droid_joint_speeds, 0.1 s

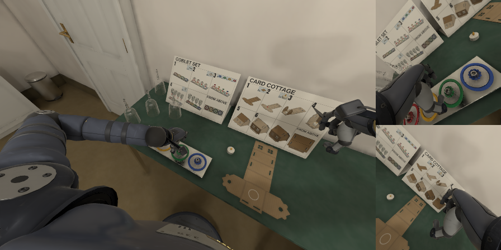R joints 82 71 -67 132 66 -85 59, 460 -260 335, 0 0 -100, 100 0 0, 29, tips 16 17 107, 16 77 107, 6 44 74, -10 40 66, -21 39 60. L joints 51 59 -87 127 20 -62 70, 429 180 86, 0 0 -100, -97 22 0, 29, tips 16 -16 107, 16 -77 108, 6 -44 74, -10 -40 66, -21 -39 60. Torso joints 747. Base. Head 20 51. Camera 121 26 672, 59 21 -78, 34 -94 0

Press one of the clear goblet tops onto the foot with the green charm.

[0.00, 0.00, 0.00, 0.00, 0.00, 0.00, 0.00, 0.70, 0.000, 0.000, 0.000, 0.000, 0.000, 0.000, 0.000, 0.000, 0.000, 0.000, 0.000, 0.000, 0.000, 0.000, 0.000, 0.00, 0.00, 0.00, 0.00, 0.00, 0.00, 0.00, 0.69, 0.000, 0.000, 0.000, 0.000, 0.000, 0.000, 0.000, 0.000, 0.000, 0.000, 0.000, 0.000, 0.000, 0.000, 0.000, 0.000, 0.000, 0.000, 0.00, 0.00, 0.00]
